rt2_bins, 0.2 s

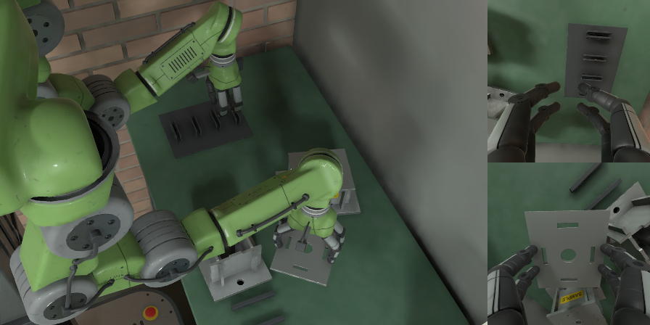R 482 -156 129, 1 0 -100, -74 67 -1, 95, tips 19 -55 147, 18 56 147, -18 56 147, -18 -57 147. L 463 267 146, -1 0 -100, -1 100 0, 26, tips 18 21 146, 18 -21 147, -18 -21 147, -18 21 146. Base. Camera 109 -658 1223, 24 55 -80, 92 -40 1

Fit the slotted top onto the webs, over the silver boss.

0 99 149 129 128 128 165 91 128 128 128 128 128 128 128 128 128 128 128 128 128 128 128 128 128 128 202 128 128 128 128 128 128 128 128 128 128 128 128 128 128 128
